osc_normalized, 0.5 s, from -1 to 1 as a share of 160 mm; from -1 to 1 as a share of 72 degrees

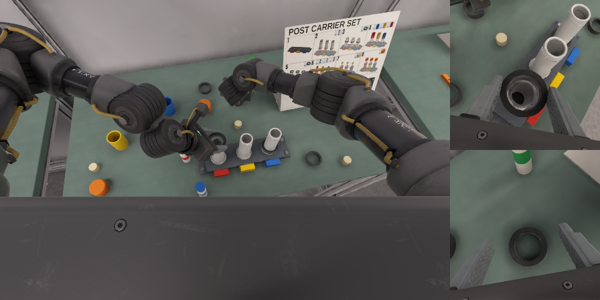R 664 -58 53, 61 -15 -78, -24 -97 0, 85. L 393 26 162, 38 -50 -77, -80 -60 0, 57. Base. Camera 110 0 712, 41 0 -91, 0 -100 0

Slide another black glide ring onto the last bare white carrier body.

[0.002, 0.011, -0.168, 0.000, 0.000, 0.000, -0.54, 0.005, -0.007, -0.106, 0.000, 0.000, 0.000, 0.13, 0.000, 0.000, 0.000]
